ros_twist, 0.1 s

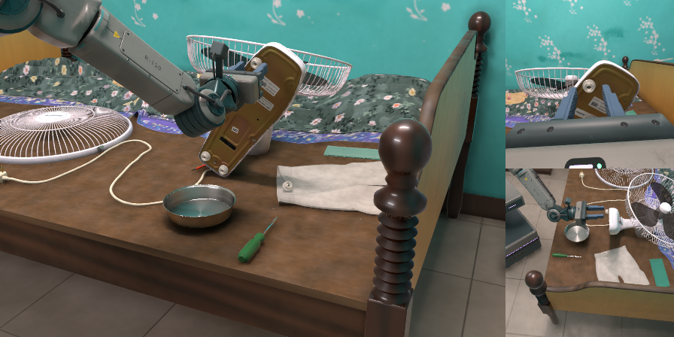R 744 376 770, 68 72 13, 73 -68 0, 40. Camera 390 -649 1007, 30 87 -39, 94 -33 -2

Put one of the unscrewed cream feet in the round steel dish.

twist: {linear: {x: 0.034, y: 0.047, z: 0.005}, angular: {x: 0.00, y: 0.00, z: 0.00}}
gripper: {position: 0.036}
